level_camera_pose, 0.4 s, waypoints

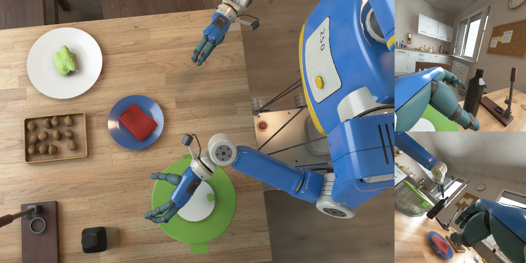R 10 1254 488, -46 65 -61, -38 -76 -52, 21, tips 15 28 125, 21 65 125, 4 64 125. L -118 1170 78, -85 53 -7, 6 23 97, 93, tips 15 7 124, 21 -101 125, 4 -101 125. Base. Camera 2160, 0 98 21, 100 0 0
R503813372454565439462424448021t500500500i500500500m500500500 L471793269415553493506523597093t500500500i500500500m500500500 B500500500

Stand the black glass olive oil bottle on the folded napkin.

R508812375454564439462424448022 L458798248414550490490503599093m500501500
